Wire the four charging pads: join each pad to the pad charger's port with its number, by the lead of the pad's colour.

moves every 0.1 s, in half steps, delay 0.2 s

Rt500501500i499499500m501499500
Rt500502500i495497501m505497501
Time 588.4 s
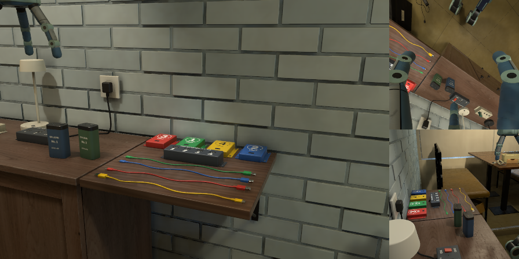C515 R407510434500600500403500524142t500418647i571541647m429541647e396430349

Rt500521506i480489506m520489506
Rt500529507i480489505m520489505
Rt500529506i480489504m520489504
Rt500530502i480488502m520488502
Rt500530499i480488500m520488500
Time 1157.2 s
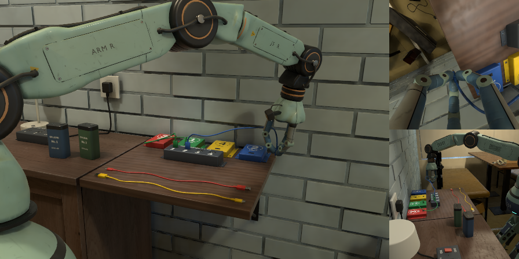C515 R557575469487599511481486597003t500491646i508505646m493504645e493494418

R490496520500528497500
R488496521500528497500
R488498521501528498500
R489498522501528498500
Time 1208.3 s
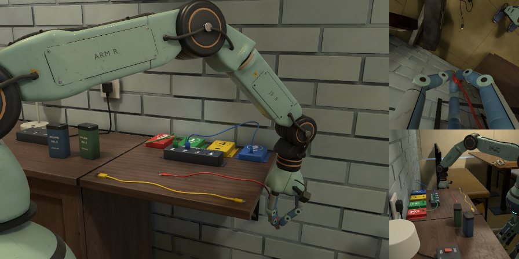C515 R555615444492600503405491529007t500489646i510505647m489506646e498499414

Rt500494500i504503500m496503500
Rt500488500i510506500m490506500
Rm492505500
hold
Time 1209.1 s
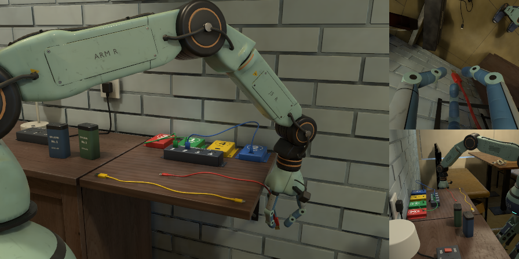C515 R555615444492600503405491529032t500476646i521512647m479512646e498499414

hold
hold
hold
hold
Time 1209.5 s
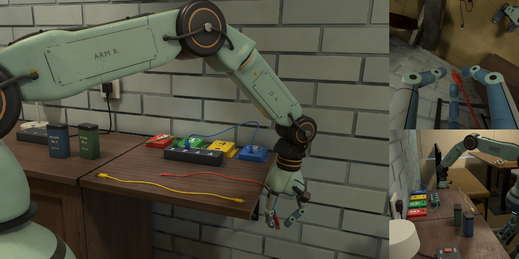C515 R555615444492600503405491529032t500476646i521512647m479512646e498499414

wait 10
R500498500501500496500t500504500i496498500m504498500
R501498498502502494500
R500498497504504495500i496498500m504498500
R500498497504504495500t500501500i498499499m502499499
R500498497503502492500t500502499i496497498m504498498
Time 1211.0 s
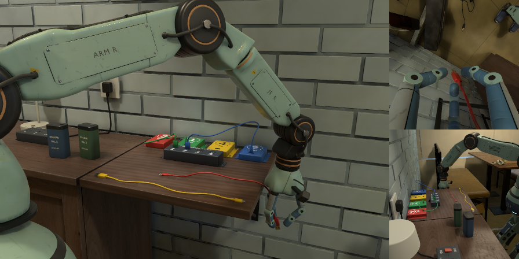C515 R555615444494600504405493530026t500480646i518511647m482511646e497497414

R500498497503502492500t500501500i498499499m501499499
Rt500502499i497498499m503498499
R500498500t500501500
hold
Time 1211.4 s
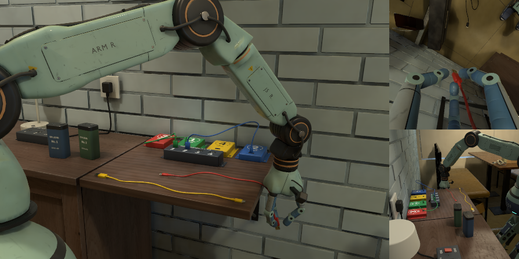C515 R555615443499600507405497531020t500481646i515509645m485509645e496494413

hold
Rt500502501i499499502m501500502
Rt500503501
Rt500503501i498499502m501499502
Rt500504500i496498500m503498500
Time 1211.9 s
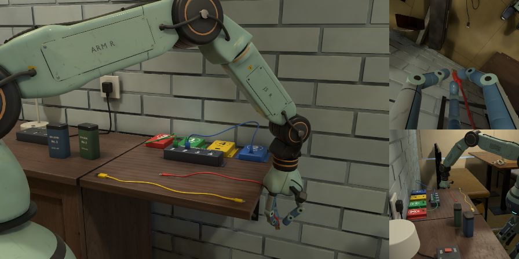C515 R555614443499600507405497531016t500483646i513508646m487508646e496494413

Rt500505500i495497500m504497500
Rt500505500i495497500m505497500
Rt500505500i499500500m501500500
Rt500505500
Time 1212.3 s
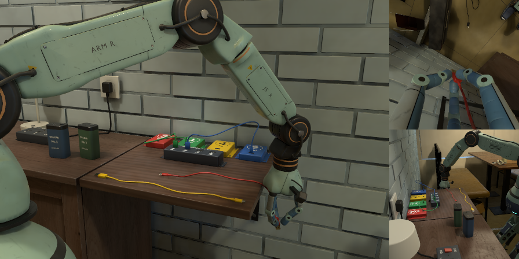C515 R555614443499600507405497531008t500489647i510505648m489506647e496494413

Rt500505500m500501499
Rt500501499i494497497m506497497
Rt500503497i490494495m510494495
Rt500504497i489494495m511494495
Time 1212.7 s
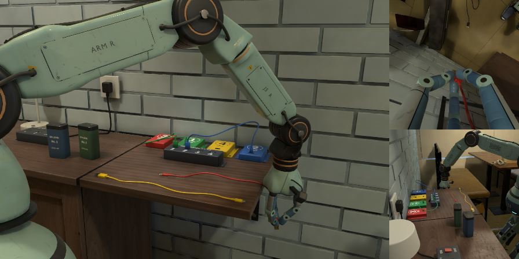C515 R555614443499600507405497531005t500493647i510506647m489507647e496494413

Rt500505497m509496496
hold
Ri490497495
hold
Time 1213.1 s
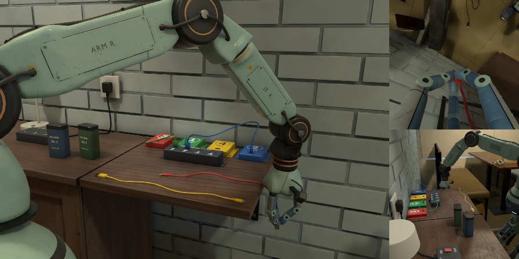C515 R555614443499600507405497531003t500493646i509504647m490504647e496494413

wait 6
R503490500499500502500
R506476499498502503500
R507464497496502505500
R510456497495502506500
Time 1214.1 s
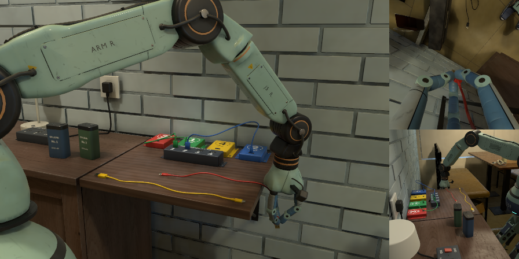C515 R555612443498600506405496532003t500493646i509504647m490504647e496493413

R510450497495504506500
R508448499495504506500t500504498i490496495m510496495
R508448499498506503500
R508448499497508500500
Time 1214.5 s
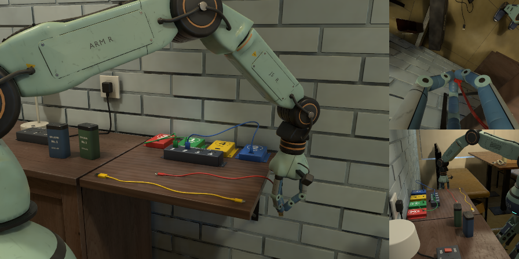C515 R557601442494600503406493534003t500493646i509504647m490504647e495490412

R508450499498510499500
R508450499500510500500
R506452499500510500500
R506452499498510499500
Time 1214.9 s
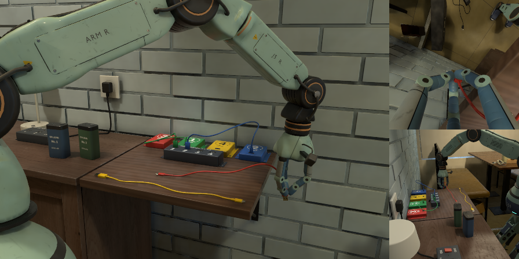C515 R559590442494600502409494541003t500493646i509504647m490504647e493484410

R506450499497510500500
R504452501499512502500
R503452500500518500500
R504450498498524499500
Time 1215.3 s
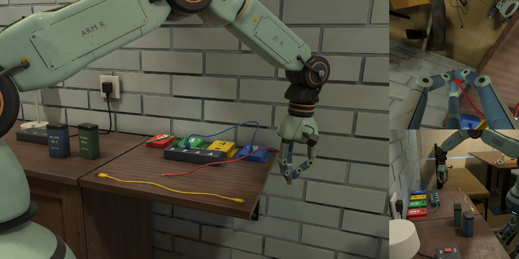C515 R560579442495600502413494549003t500493646i509504647m490504647e491480409

R506448499498526499500
R506448502498530499500
R506446502498532499500
R503446502498530499500
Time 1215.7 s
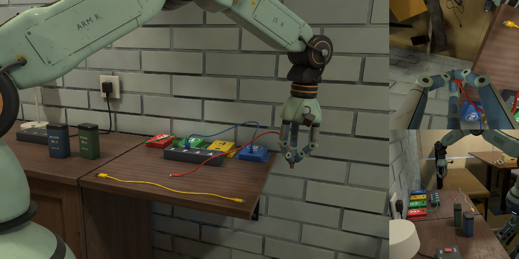C515 R561568442496600502424496565003t500493646i509504647m490504647e489475408

R502446504498530499500
R504446505498530499500t500503499m510495495
R503448502498530499500
R500450503498530499500
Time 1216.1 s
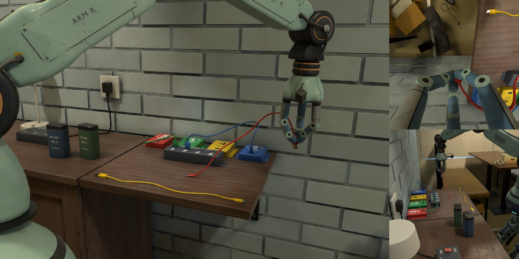C515 R562556443498600502442497581003t500493646i509503647m490504647e487471407

R502452504498530499500
R502456504498530499500
R502458504498530499500
R500460503498530499500
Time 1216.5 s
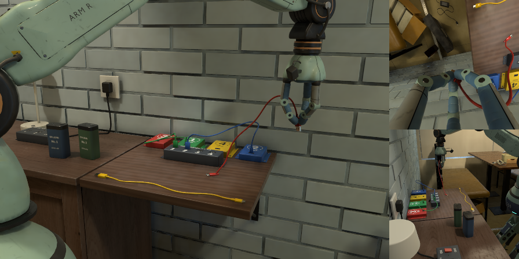C515 R562545443499600501462499593003t500493646i509503647m490504647e485469406

R500462503500532500500
R500460503500532500500
R502460504500532500500
R502460504500532500500
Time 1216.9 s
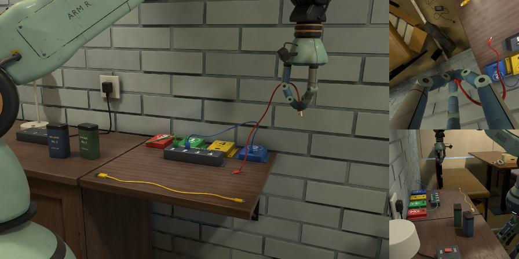C515 R563536444500600500486500599003t500493646i509503647m490504647e484468406

R502462501500532500500
R502462501500532500500
R502464501502532501500
R502466501502532501500
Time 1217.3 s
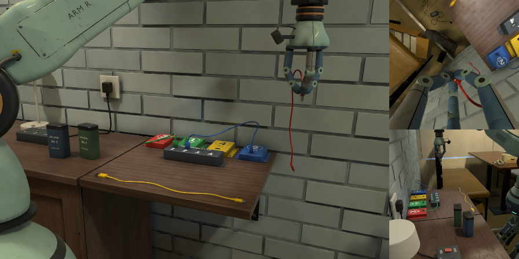C515 R563527444501600500511500599003t500493646i509503647m490503647e485468406

R500468503500532500500
R500470503500532500500
R500474503500532500500
R502478501499532502500
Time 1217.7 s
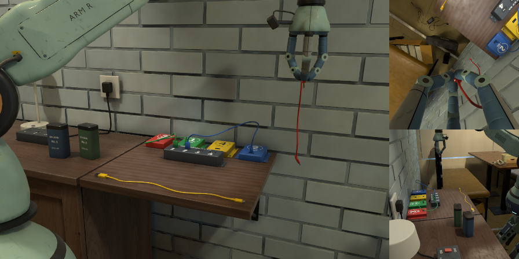C515 R563520445501600501535499594003t500493646i509503647m490503647e486470406

R500482503499532502500
R502486504500532500500
R500490503500532500500
R500494503500532500500
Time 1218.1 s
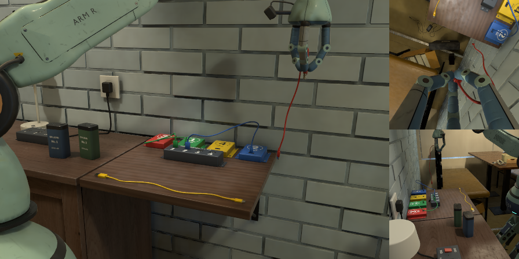C515 R564515445500600500557500582003t500493646i509503647m490503647e488473406

R499498504500532500500
R499500504500532500500
R499502504500532500500
R500502503500532500500
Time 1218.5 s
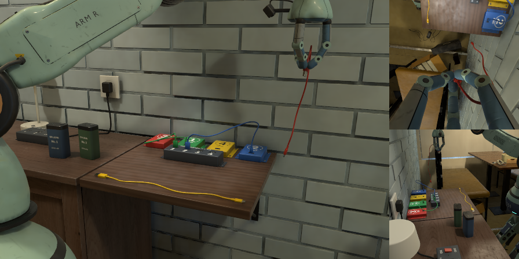C515 R563515446500600500576500565003t500493646i509503647m490503647e489474407

R499500504501532498500
R499500504501532498500
R498500506500532500500
R501500506502532501500
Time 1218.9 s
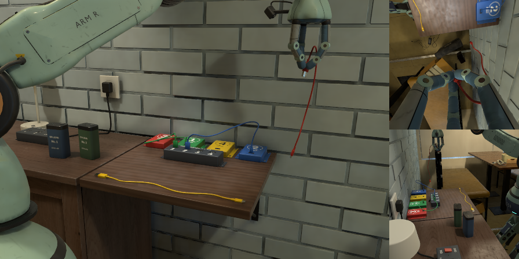C515 R563515447501600500590499545003t500493646i509503647m490503647e489474407

R501500506502532501500i490496494m510497495
R499498504500532500500
R496498505500532500500
R496500505500532500500
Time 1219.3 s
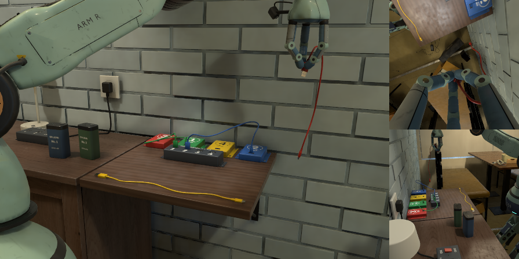C515 R563515448501600500598499521002t500493646i509503647m490504647e490476408

R499500504500532500500
R499500504500532500500
R498500506500530500500
R498500506500524500500
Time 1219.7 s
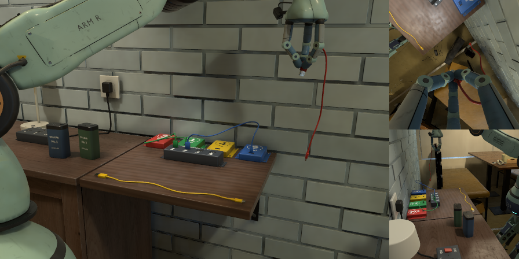C515 R563515449501600500600499496002t500493646i509503647m490504647e490477409

R499500502500514500500
hold
R500500500
hold
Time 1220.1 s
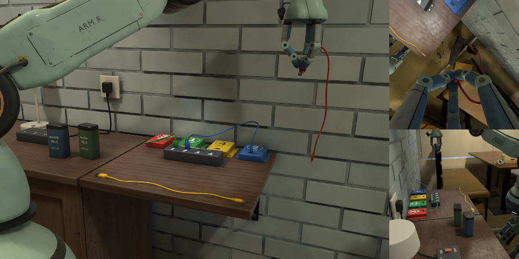C515 R562515450501600500599499484002t500493646i509503647m490504647e490477409

hold
R499500502500506500500
R499500502500510500500
hold
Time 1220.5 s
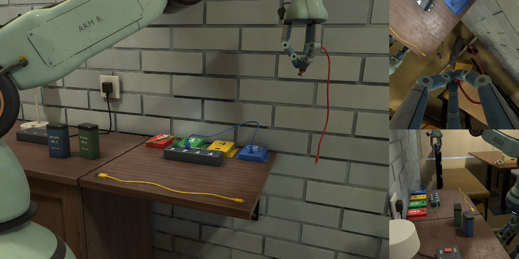C515 R562515450501600500598499483002t500493646i509503647m490504647e490477409

R500500500500502500500
hold
hold
hold
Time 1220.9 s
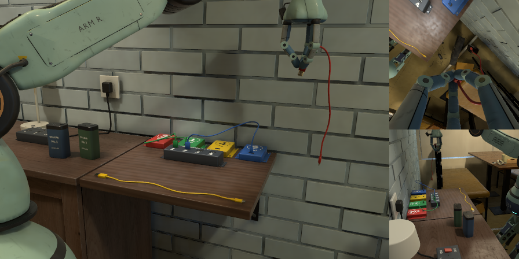C515 R562515450501600500598499480002t500493646i509503647m490504647e490477409

hold
hold
hold
hold
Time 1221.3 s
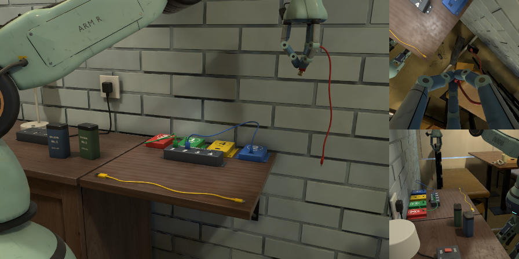C515 R562515450501600500598499480002t500493646i509503647m490504647e490477409

hold
hold
Ri490496495m511496494
hold
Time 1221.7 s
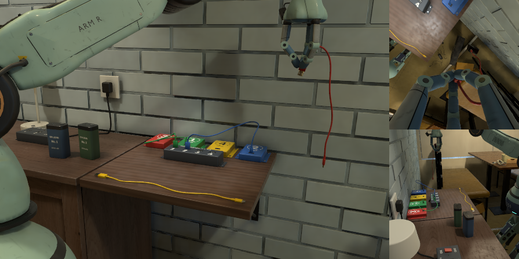C515 R562515450501600500598499480002t500493646i509503647m490504647e490477409

hold
hold
hold
hold
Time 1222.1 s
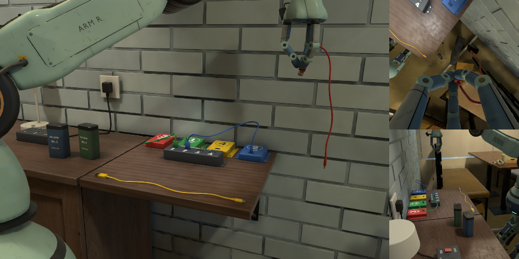C515 R562515450501600500598499480002t500493646i509503647m490503646e490477409

hold
hold
hold
hold
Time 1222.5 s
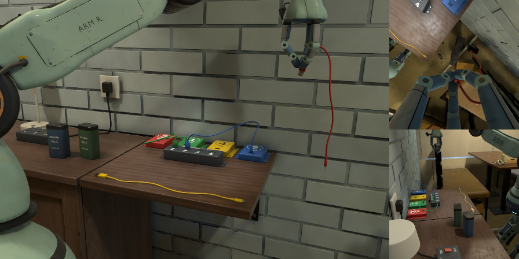C515 R562515450501600500598499480002t500493646i509503647m490503646e490477409

hold
hold
R498512499500502500500
R500526497500504500500
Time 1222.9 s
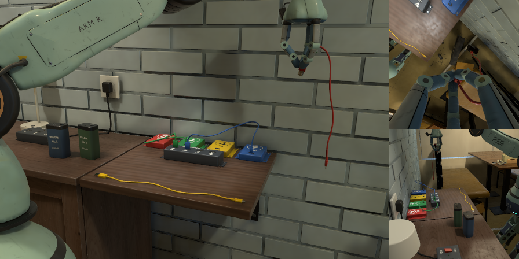C515 R562515450501600500598499480002t500493646i509503647m490503646e490477409

R498540496500504500500
R494552495500506500500
R491554499501508498500
R492552501501508498500
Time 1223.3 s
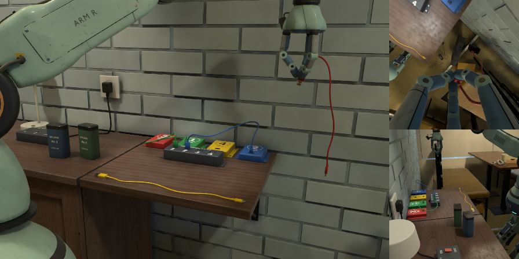C515 R562524449500600500597500476002t500493646i509503647m490503646e486471408

R493548500500506500500
R493546500500506500500
R490544500500508500500
R490544500500508500500
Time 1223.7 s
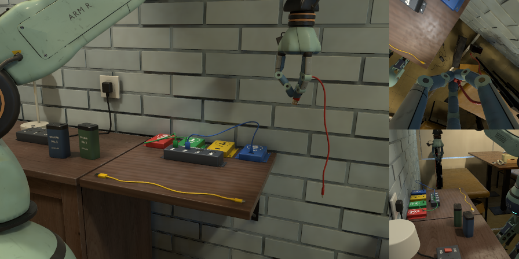C515 R560535449500600500596500471002t500493646i509503647m490503646e483468408

R490540503500506500500
R489536505500506500500
R486532505501506498500
R484530505500506497500
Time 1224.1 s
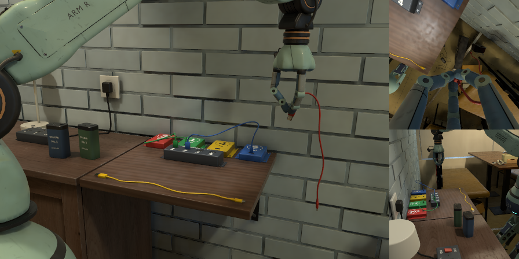C515 R557544450500600500594500466002t500493646i509503647m490503646e482468409

R481526506
R477524508500504500500
R471522513
R464522519500502497500
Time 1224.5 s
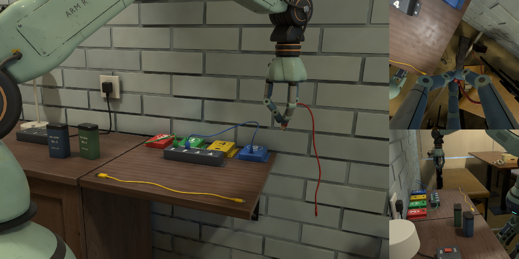C515 R553550451501600500593499462002t500493646i509503647m490503646e479466410

R459520522
R458520524
R458518524498502499500
R456518527
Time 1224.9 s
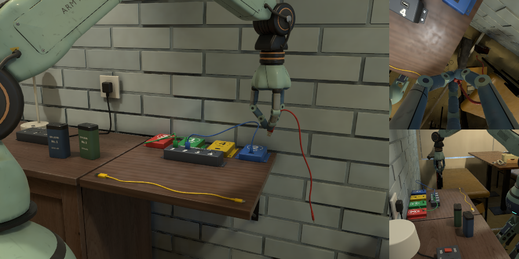C515 R545555456503600499592497461002t500493646i509503647m490503646e474463412

R458516527500502497500
R461512526
R462508525i489498495
R462510525498502499500
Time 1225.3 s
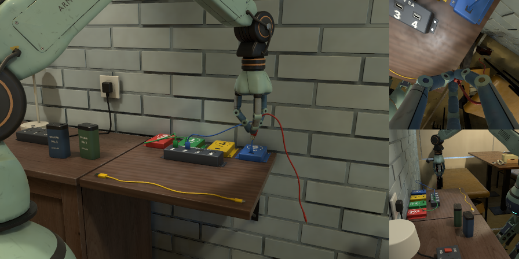C515 R536558462504600499592496460002t500493646i509503647m490503646e469461415

R461510526
R463508527500500497500
R463508530
R465508531500502497500
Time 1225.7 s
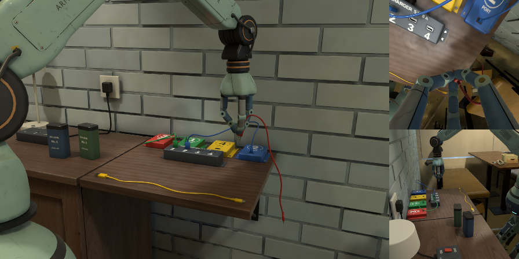C515 R527560468506600498591494459002t500493646i509503647m490503646e465459418

R463508530
R463508530500500497500
R463510530500500497500
R464510529
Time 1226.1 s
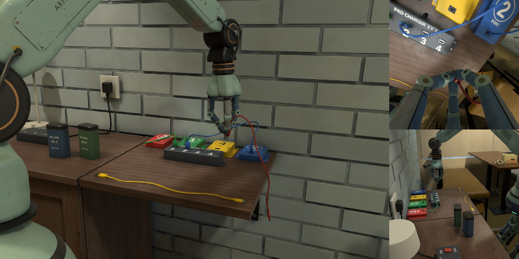C515 R519562475508600497591492459002t500493646i509503647m490503646e461459421

R462510529500500497500
R459510529
R457512528500502497500
R461514526501502496500
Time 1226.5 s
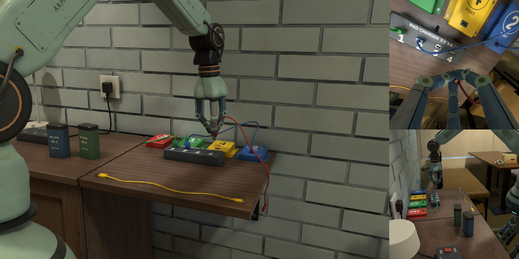C515 R511564481510599497590490459002t500493646i509503647m490503646e458460424

R473516527
R487516525500500497500
R496516519
R501514513t500505497i489496494m510496495
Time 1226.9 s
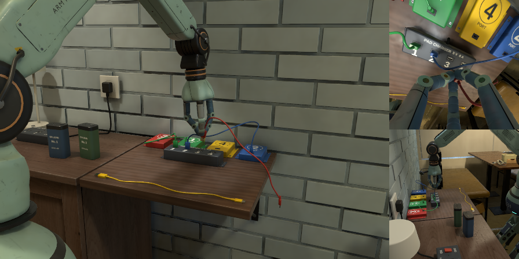C515 R505568487512599496590487458002t500493646i509503647m490503646e455462427

hold
R500502503
hold
hold
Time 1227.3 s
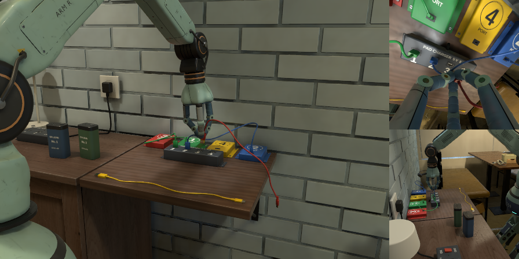C515 R505570489513599496590487458002t500494645i509503647m490503646e456463429

hold
hold
hold
hold
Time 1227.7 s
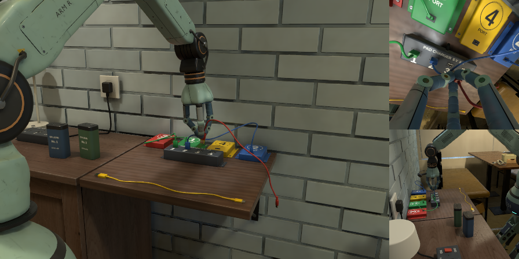C515 R505570489513599496590487458002t500494645i509503647m490503646e456463429

hold
hold
hold
hold
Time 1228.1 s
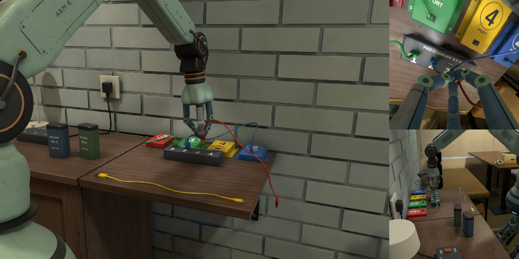C515 R505570489513599496590487458002t500494645i509503647m490503646e456463429

hold
R497502500
R497506500
R497508500501498498500
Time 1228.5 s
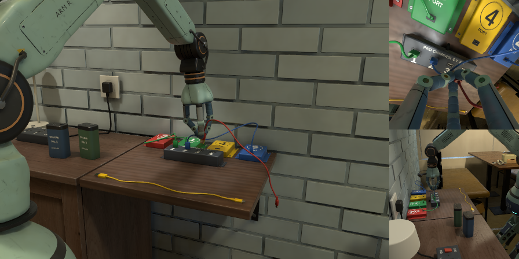C515 R505570489513599496590487458002t500494645i509503647m490503646e456463429

R497512500
R496512499501498498500
R494512501
R496510502501498498500
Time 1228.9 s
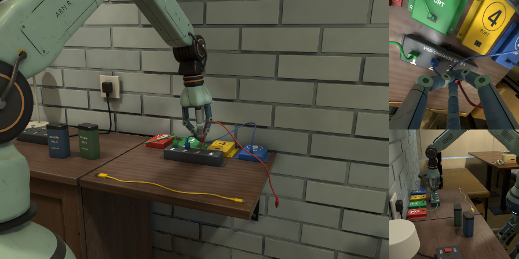C515 R504572489514599497590486459002t500494645i509503647m490503646e455464429

R496510502
R497508500500498500500
R497506500
hold
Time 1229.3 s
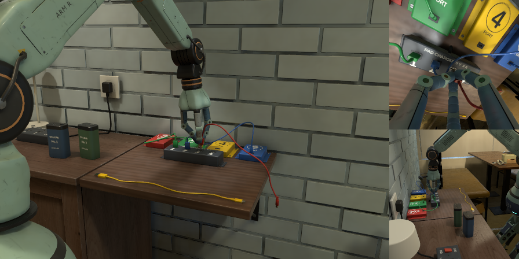C515 R504574489514599498591486460002t500494645i509503647m490504646e455464430

hold
hold
R500502500
hold
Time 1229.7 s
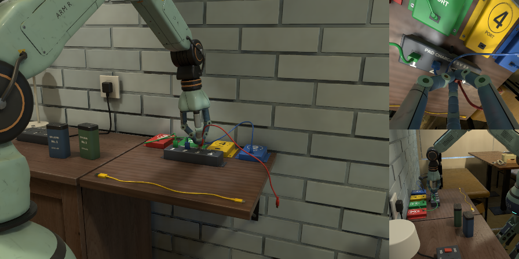C515 R503574489514599498591486460002t500494645i509503647m490504646e455464430

hold
R502502501
hold
hold
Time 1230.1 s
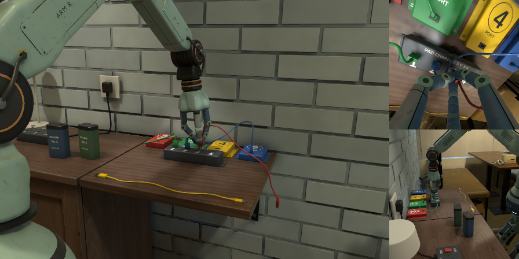C515 R504575489514599498591486460002t500494645i509503647m490504646e455464430

R499500502
hold
hold
hold
